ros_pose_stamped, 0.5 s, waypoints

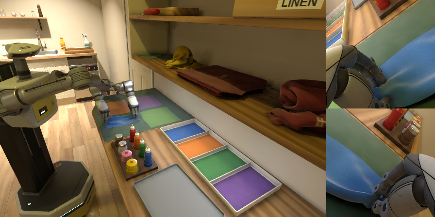R 475 82 27, 0 -1 -100, 58 -82 1, 0, tips 18 45 134, 25 59 136, 6 58 135, -11 47 60. L 646 183 15, 0 0 -100, -55 84 0, 26, tips 16 -35 131, 25 -78 134, 7 -77 134, -11 -43 68. Base. Camera 897 -1007 699, -2 89 -46, 100 3 2
right_pose: {position: {x: 0.4746, y: 0.0822, z: 0.0274}, orientation: {x: 0.953, y: 0.302, z: 0.000, w: 0.005}}
right_gripper: {position: 0.0000}
right_thumb: {thumb_x: 0.0176, thumb_y: 0.0446, thumb_z: 0.1336}
right_index: {index_x: 0.0253, index_y: 0.0586, index_z: 0.1355}
right_middle: {middle_x: 0.0061, middle_y: 0.0577, middle_z: 0.1352}
right_ring: {ring_x: -0.0108, ring_y: 0.0466, ring_z: 0.0599}
left_pose: {position: {x: 0.6458, y: 0.1827, z: 0.0154}, orientation: {x: -0.287, y: 0.958, z: -0.001, w: 0.000}}
left_gripper: {position: 0.0260}
left_thumb: {thumb_x: 0.0163, thumb_y: -0.0354, thumb_z: 0.1312}
left_index: {index_x: 0.0249, index_y: -0.0781, index_z: 0.1343}
left_middle: {middle_x: 0.0066, middle_y: -0.0770, middle_z: 0.1336}
left_ring: {ring_x: -0.0108, ring_y: -0.0431, ring_z: 0.0680}
base: {forward: 0.0000, left: 0.0000, turn_left: 0.000}

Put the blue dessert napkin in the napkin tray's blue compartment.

right_pose: {position: {x: 0.4745, y: 0.0824, z: 0.0274}, orientation: {x: 0.953, y: 0.302, z: 0.000, w: 0.005}}
right_thumb: {thumb_x: 0.0186, thumb_y: 0.0595, thumb_z: 0.1275}
right_index: {index_x: 0.0235, index_y: 0.0500, index_z: 0.1322}
right_middle: {middle_x: 0.0058, middle_y: 0.0499, middle_z: 0.1311}
right_ring: {ring_x: -0.0108, ring_y: 0.0457, ring_z: 0.0605}
left_pose: {position: {x: 0.6458, y: 0.1837, z: 0.0156}, orientation: {x: -0.287, y: 0.958, z: 0.001, w: -0.001}}
left_gripper: {position: 0.0294}
left_thumb: {thumb_x: 0.0151, thumb_y: -0.0307, thumb_z: 0.1332}
left_index: {index_x: 0.0246, index_y: -0.0757, index_z: 0.1340}
left_middle: {middle_x: 0.0068, middle_y: -0.0756, middle_z: 0.1346}
left_ring: {ring_x: -0.0108, ring_y: -0.0448, ring_z: 0.0640}
base: {forward: 0.0000, left: 0.0002, turn_left: 0.000}
